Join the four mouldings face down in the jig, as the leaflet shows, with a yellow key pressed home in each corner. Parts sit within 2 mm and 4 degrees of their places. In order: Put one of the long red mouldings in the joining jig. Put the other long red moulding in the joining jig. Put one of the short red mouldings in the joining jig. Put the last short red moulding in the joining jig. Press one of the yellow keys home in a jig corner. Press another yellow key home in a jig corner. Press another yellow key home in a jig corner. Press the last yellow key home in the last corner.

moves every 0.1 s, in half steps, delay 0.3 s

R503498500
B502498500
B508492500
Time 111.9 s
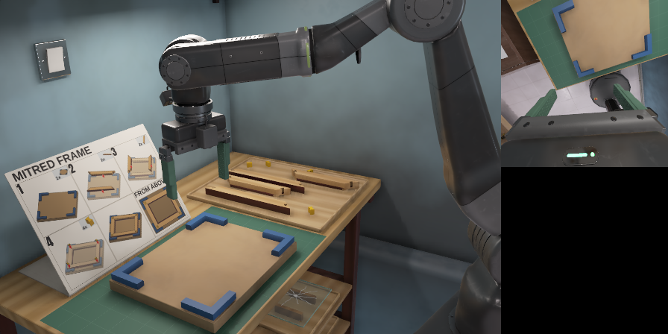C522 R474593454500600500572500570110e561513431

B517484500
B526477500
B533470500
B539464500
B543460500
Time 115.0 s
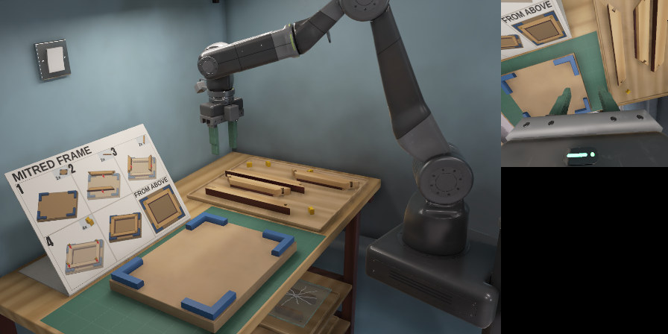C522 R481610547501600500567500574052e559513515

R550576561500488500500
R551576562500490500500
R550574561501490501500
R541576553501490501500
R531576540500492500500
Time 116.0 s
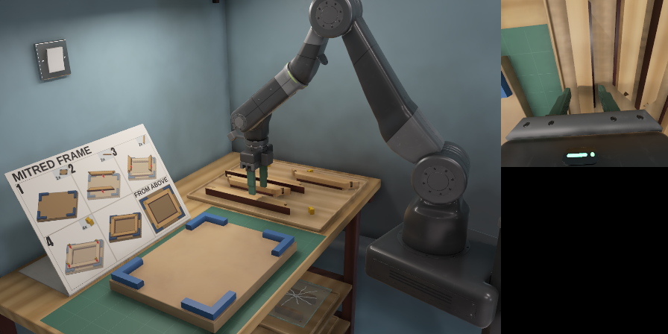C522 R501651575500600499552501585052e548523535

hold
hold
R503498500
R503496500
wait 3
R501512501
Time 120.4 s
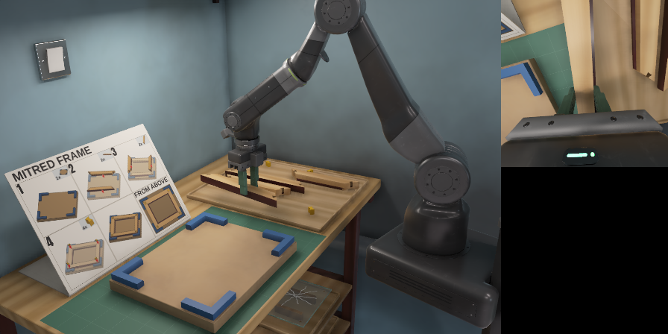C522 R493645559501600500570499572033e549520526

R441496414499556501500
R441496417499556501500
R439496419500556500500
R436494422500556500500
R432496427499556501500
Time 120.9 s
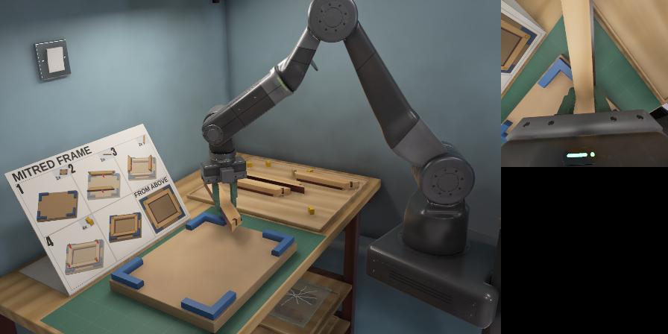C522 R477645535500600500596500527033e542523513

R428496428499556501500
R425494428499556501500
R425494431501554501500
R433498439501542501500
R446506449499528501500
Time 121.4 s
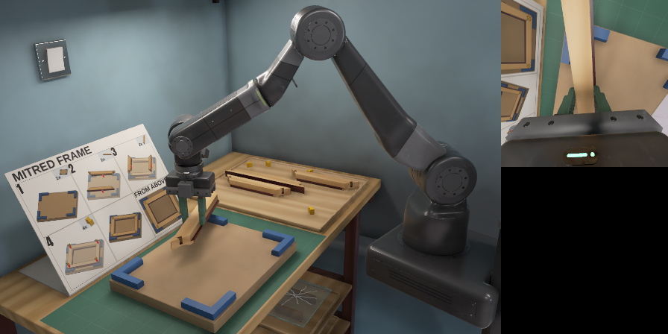C522 R458644514501600500597499474033e533530503

R465516467499514501500
R483522483
R493514493
hold
hold
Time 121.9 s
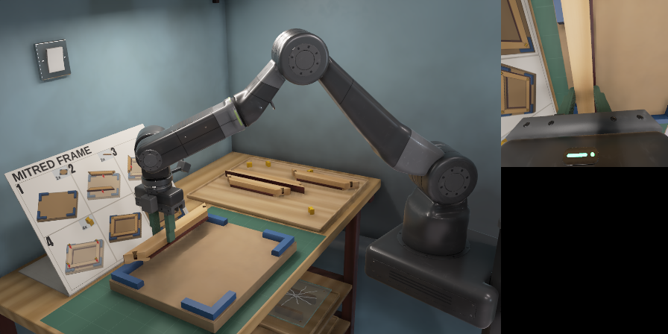C522 R444646500500600500585500448033e524540495

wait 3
R506506500
R506514500
R506516500
R503514500
R503512500
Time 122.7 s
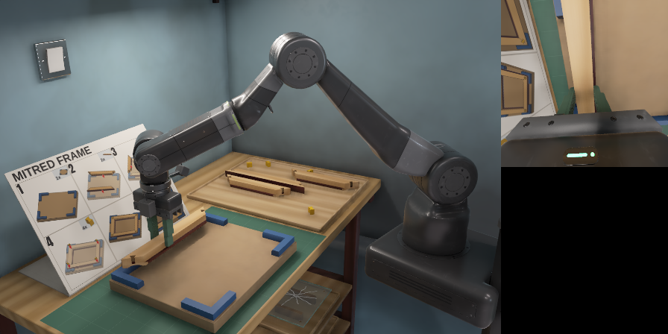C522 R443648500500600500585500448033e523542495

R501510499
R501506501
R501504501500500500517
hold
hold
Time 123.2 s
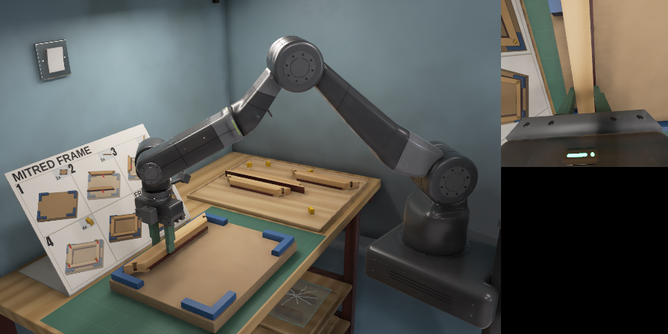C522 R444653500500600500585500448033e521544494

R503498500
hold
hold
hold
hold
R503474500500500500505
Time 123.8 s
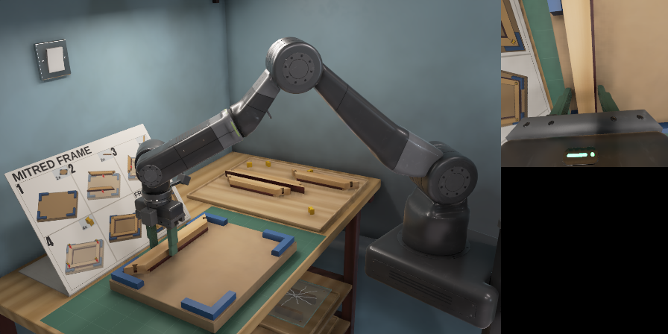C522 R443654500500600500585500448050e521544494

R504450501
R512444511500496500500
R522456526500492500500
R535474547500486500500
R545490565500478500497
R553502578500470500500
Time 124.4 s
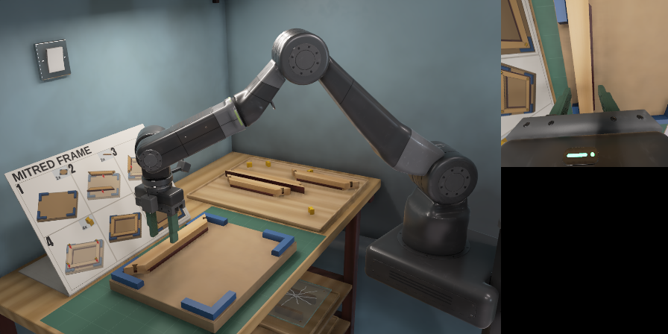C522 R445645501500600500586500449055e524540495

R556504584500464500500
R559504583500464500500
R559502581500464500500
R556496581500464500500
R553494581500464500500
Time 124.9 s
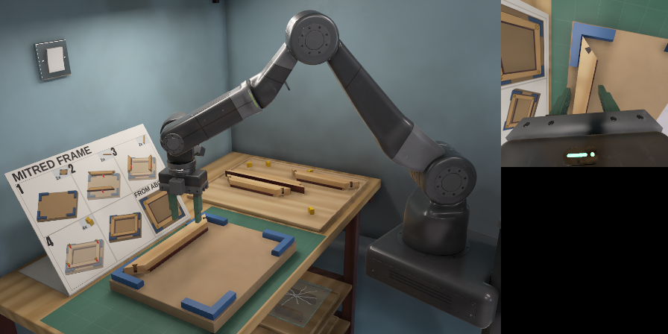C522 R457643521500600500596500473052e531532504

R553496581501462501500
R554498582503462500500
R556498584501464499500
R556498581500464500500
R559500581500464500500
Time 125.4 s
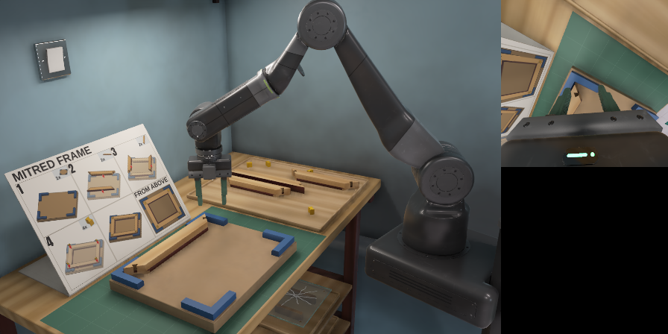C522 R471643543500600500600500508052e538527516

R560500582501464499500
R560504585501462499500
R560506585500462500500
R560504582500464500500
R558500578501464501500
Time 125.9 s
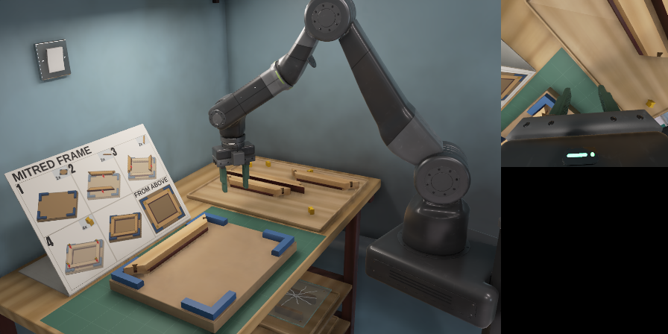C522 R486644566500600500591500541052e544524527

R554498576501464501500
R551498579501464499500
R553502584501464499500
R554508585500466500500
R551516579500474500500
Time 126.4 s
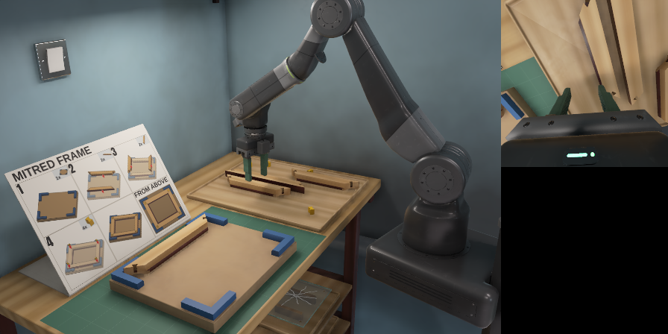C522 R501644588499600499572501570052e549524539

R543524565501484499500
R528534540503492500500
R513536518
R504524504
hold
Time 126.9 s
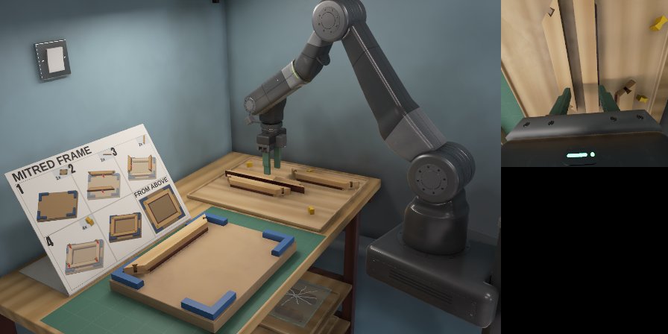C522 R513649609500600499553500585052e552528552

R501498499500500500500
hold
hold
R501512499
R501524499
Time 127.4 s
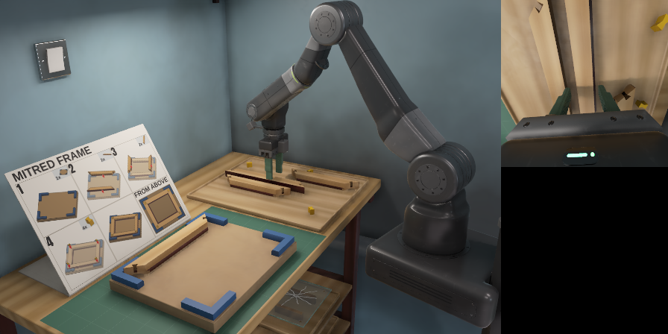C522 R514653611500600500553500585052e551530555

R501528501500498500500
R501522501
R503512500
hold
hold
R501498499500500500460
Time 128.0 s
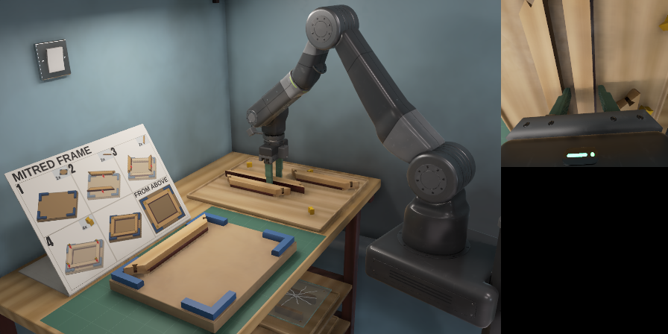C522 R514659611500600500552500585052e549533557

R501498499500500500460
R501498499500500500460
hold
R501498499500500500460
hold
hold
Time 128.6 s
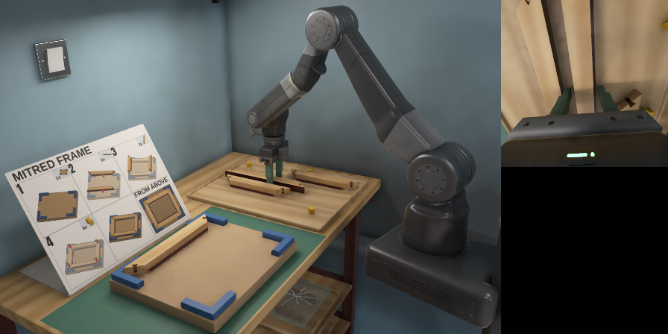C522 R514659611500600500552500585040e549534558

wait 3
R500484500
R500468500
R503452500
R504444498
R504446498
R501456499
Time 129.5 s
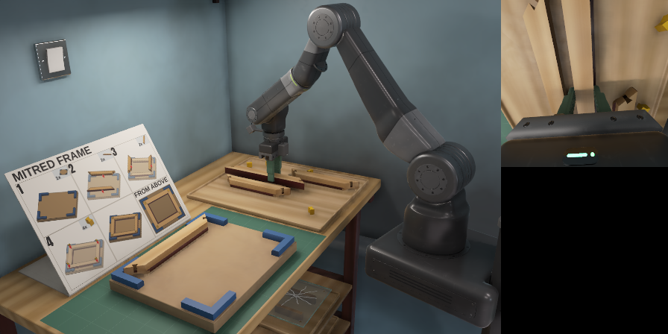C522 R514655611500600500552500585034e550532557

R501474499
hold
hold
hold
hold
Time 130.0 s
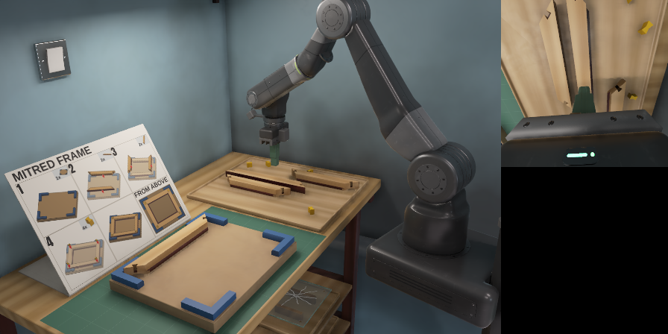C522 R514644611500600500552500585000e555526552

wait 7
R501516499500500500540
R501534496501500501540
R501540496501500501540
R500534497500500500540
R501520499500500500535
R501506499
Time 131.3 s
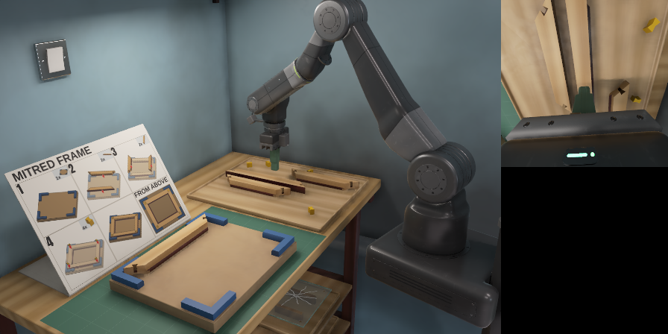C522 R514649611500600500552500585006e554528554

hold
hold
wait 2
R503510500
R504524501
R503528500
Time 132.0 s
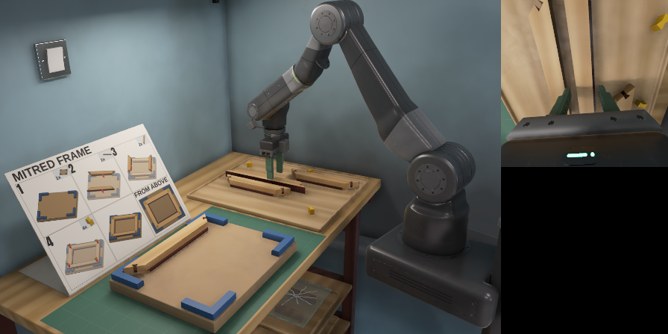C522 R514653610500600500552500585051e552530555

R501524499
R500514497
hold
R501498499
R501498499500502500460
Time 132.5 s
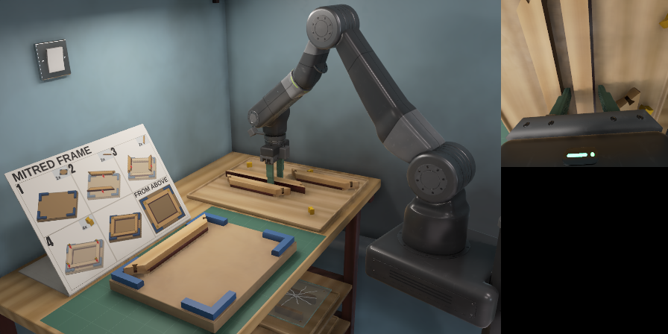C522 R515659611500600500552500585051e550533557

R501498499500502500460
R500498500500500500460
hold
hold
R501498499500500500466
hold
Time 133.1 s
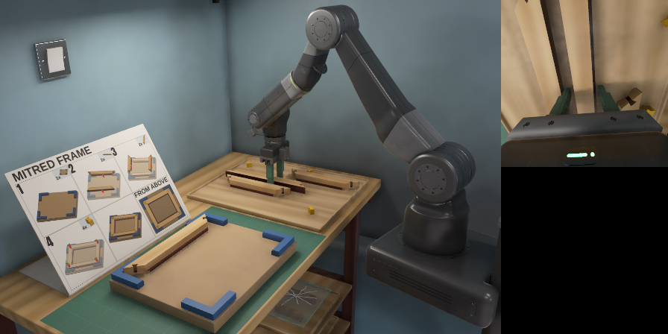C522 R514659611500600500553500585051e549533557

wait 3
R503484500
R504468498
R501452499
R499444499
R499446499
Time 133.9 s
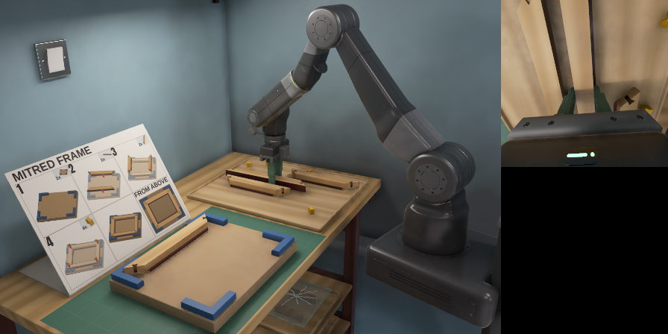C522 R515657611500600500552500585033e550533557

R501456499
R501474499
hold
hold
hold
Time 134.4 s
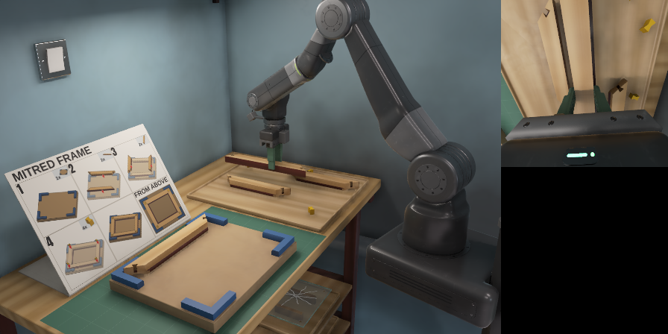C522 R514645611500600500552500585033e555527553

R499496475500498500500
R496496446500494500500
R490498418501482501500
R483500401501470501500
R485500391500462500500
R486498390500458500500
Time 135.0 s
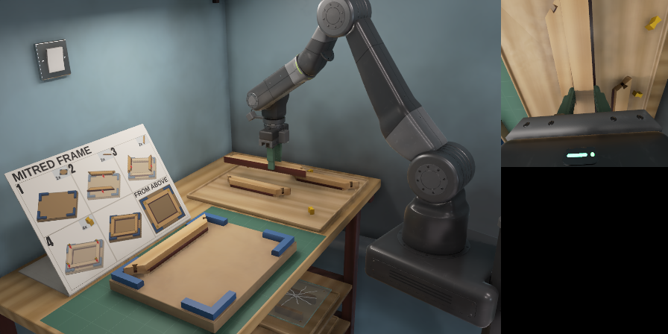C522 R514644605500600500551500586033e555525549

R486498390500456500500
R485498391499456499500
R482500392497456500500
R482498392499456501500
R483498390499456501500
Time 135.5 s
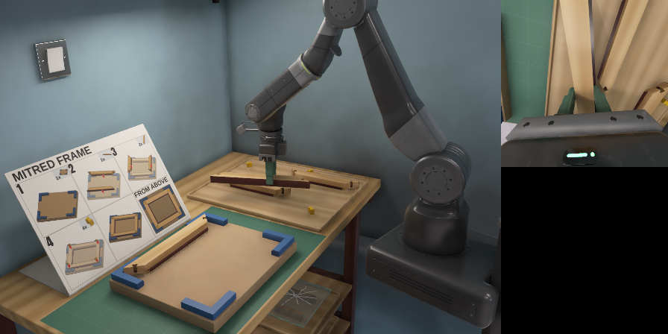C522 R510645577500600501518499598033e556518533

R485496391499454501500
R485496394500454500500
R483496396500456500500
R480496396499456501500
R480498393497456500500
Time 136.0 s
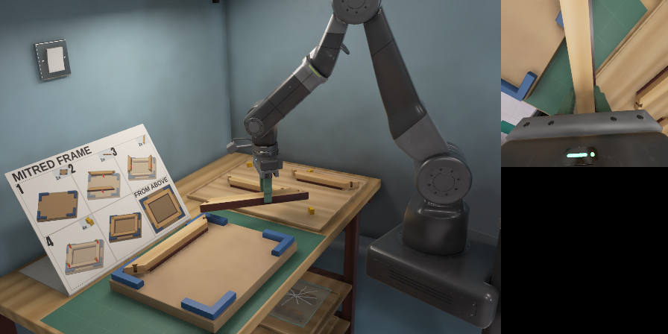C522 R505645547500600501475500597033e557514518

R480500393497456500500
R482500394499456501500
R483500396499456501500
R483502396499458499500
R486504404499468499500
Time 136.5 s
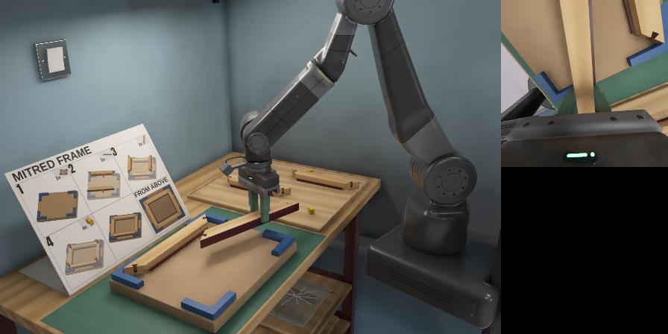C522 R501645518500600501438500578033e557514504

R489506415499480501500
R496514444
R499520469499498501500
R500514489
hold
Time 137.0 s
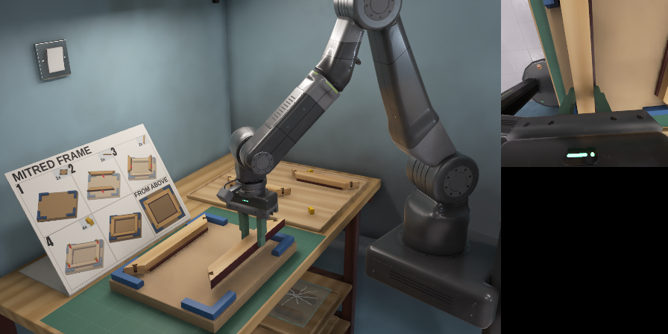C522 R497646491500600501416500554033e555515491

hold
hold
hold
R500500503
hold
hold
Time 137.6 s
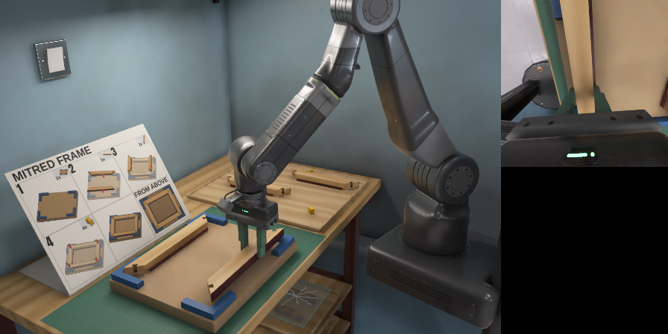C522 R497649487500600500415500553033e554517489

hold
R500504500
R500512500
R501516499
R503516500
R504512501
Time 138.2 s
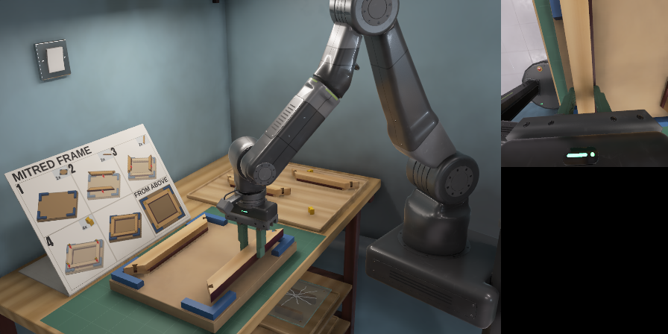C522 R497650487500600500415500553033e553517489

R504508501
R503504500
R503504500499500499517
hold
hold
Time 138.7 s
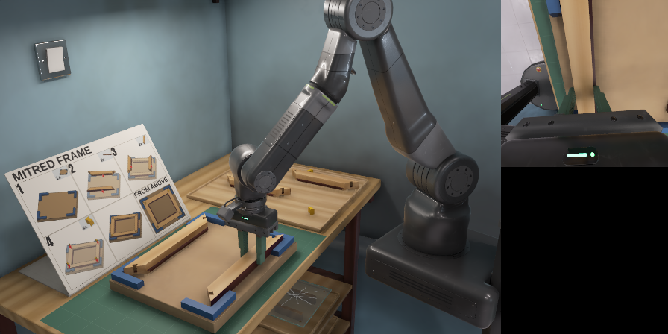C522 R497654487500600500415499553033e550519488

hold
hold
hold
hold
hold
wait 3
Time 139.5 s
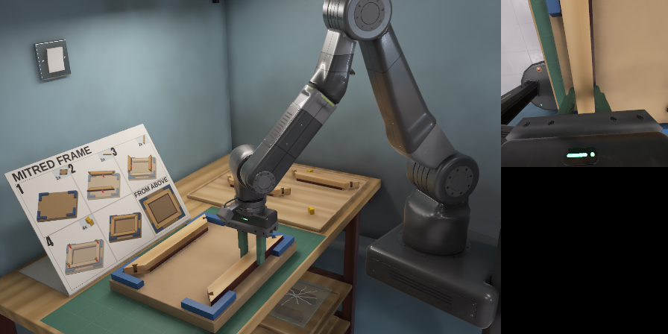C522 R497654487500600500415500553039e550519488

hold
R501474501
R502450504500500500505
R503446514500502500500
R505456530500508500500
R503476558500518500500
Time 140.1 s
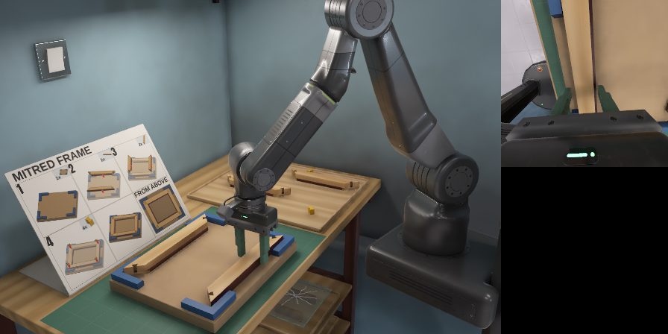C522 R497651487500600500415500553050e551519488

R502496585500528500505
R500504602500536500497
R500504608501542501500
R501500606501544501500
R504496606500546500500
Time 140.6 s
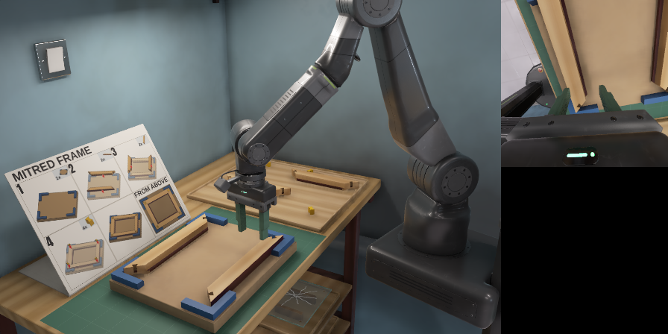C522 R497644502500600500425501566055e557514496

R504496606501546499500
R504498606501544499500
R505500607501544501500
R508502607501544501500
R507504606503544500500
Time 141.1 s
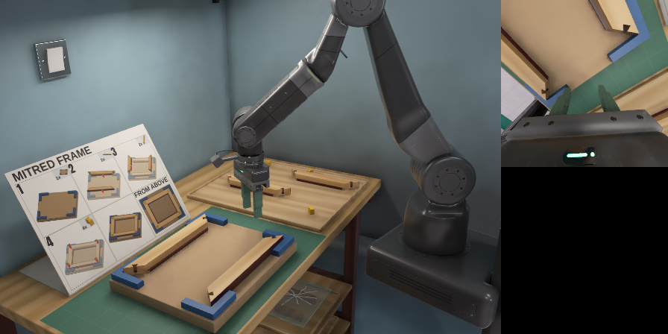C522 R497644531500600499459501591052e554515509

R505508605501546499500
R505506607500546500500
R505504610501544501500
R505500610503544500500
R505500607501544499500
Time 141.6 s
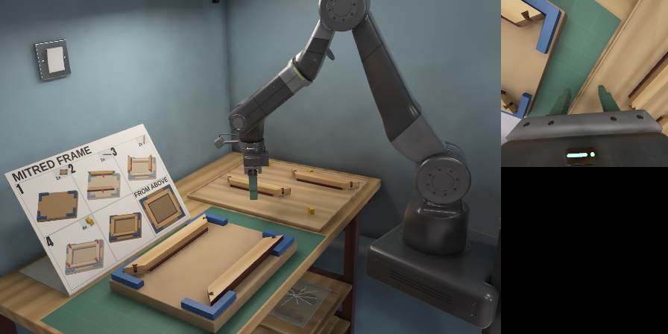C522 R497645560500600499500501600052e551519524

R504498606500544500500
R505498602501542501500
R508508588501530501500
R509522569501518499500
R505534544501510499500
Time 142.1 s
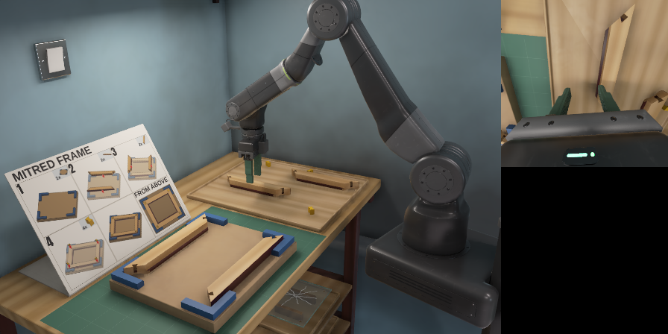C522 R498645590500600499541501591052e548525540

R502536521
R502522504501500501500
R501506499
hold
hold
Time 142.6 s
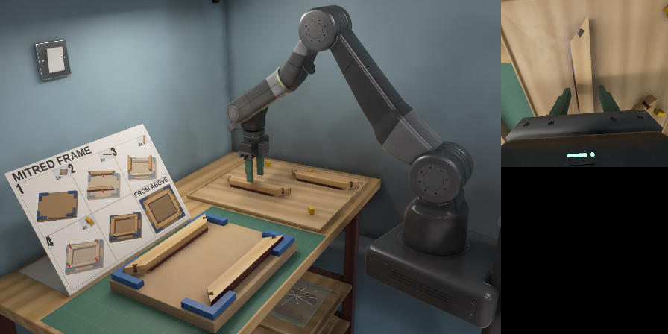C522 R498653603501600500552500585052e544533550

hold
hold
hold
R503498497
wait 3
R501514499
R500528497
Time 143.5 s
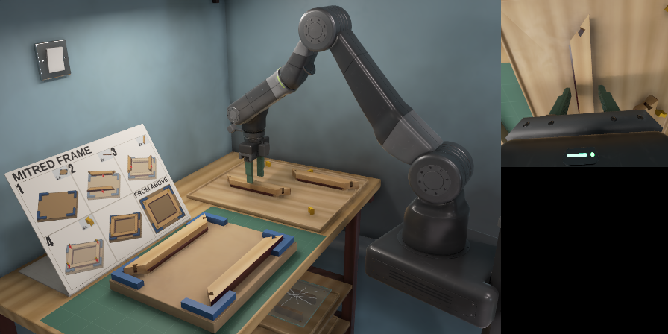C522 R498653603500600500552500585052e544533550

R500530497
R501522499
R503512497
hold
hold
R503498500500500500460
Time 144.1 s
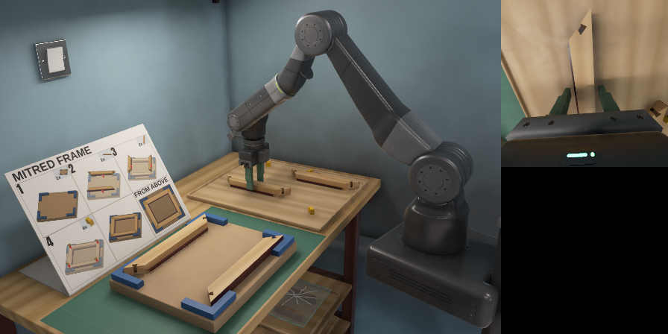C522 R498659603500600500552500585052e542536552

R503500500500500500460
R500500500500500500460
R500498500
R501498499500500500460
R501498499500500500466
hold
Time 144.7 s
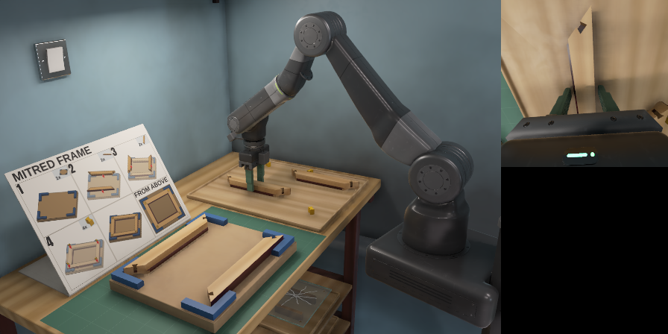C522 R498660603500600500552500585040e541536552

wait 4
R501484499
R501466499
R500452500
R500446500
R501448499
R503458497
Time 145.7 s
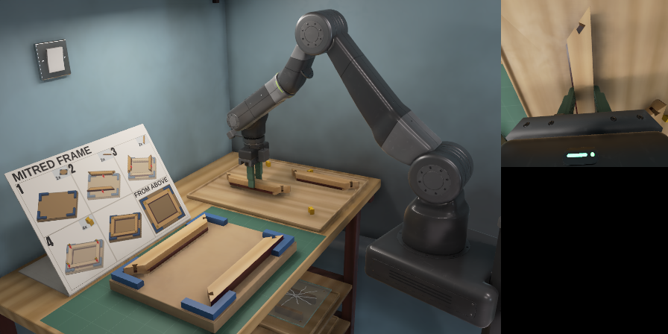C522 R498656603500600500552500585033e543535551

R501476499
R503490500
hold
hold
R498498479
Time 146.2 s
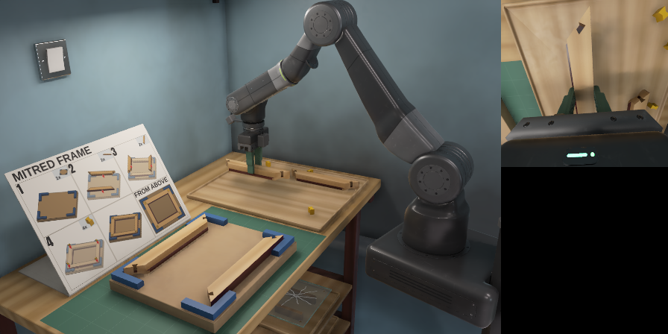C522 R498645603500600500552500585033e547530548

R493498455
R491496428
R491496411
R492494401
R495494398
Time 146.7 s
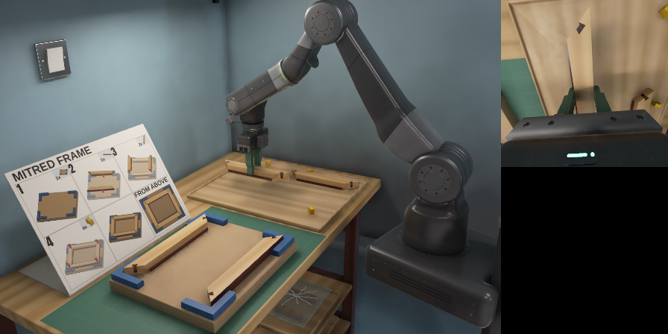C522 R497645598501600500552500585033e547528545

R493494400
R489496401499500501500
R486496401
R488494400
R489494398
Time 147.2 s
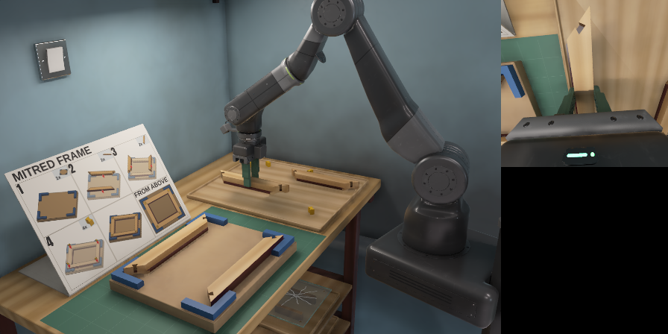C522 R495644572500600500552499585033e549522531

R489494398
R488494400
R489496404
R489500413
R492506424
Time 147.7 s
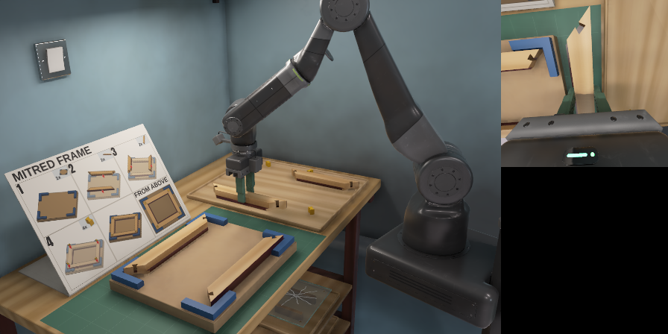C522 R492643545500600500552500585033e550518517

R497514448
R501520473
R501514490
hold
hold
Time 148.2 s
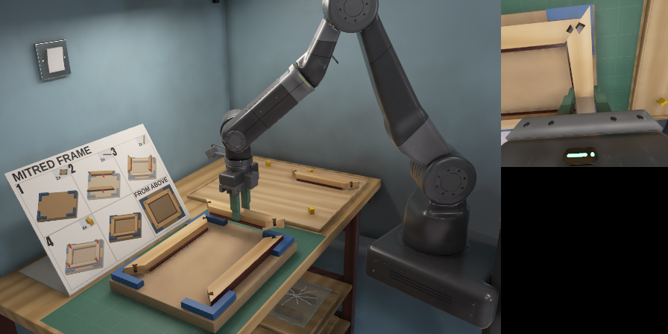C522 R490645523500600500552500585033e550518506

hold
hold
hold
R503498503
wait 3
R500506500
